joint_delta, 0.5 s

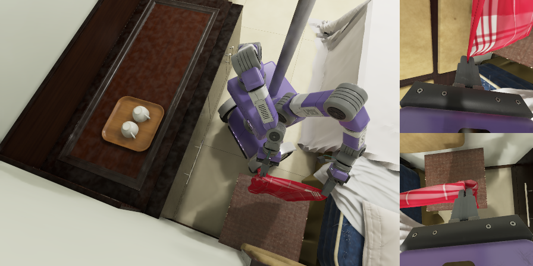R joints -57 56 22 97 105 -36 79, 250 364 395, 37 44 -82, 77 -64 0, 2. L joints 110 3 -4 136 89 58 -58, 58 552 394, 63 47 -61, -46 -41 -79, 2. Torso joints 5. Camera 525 489 1478, -9 -37 -93, -90 42 -8

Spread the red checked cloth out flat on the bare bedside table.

R480533469507447530567499 L500500500500500500499498
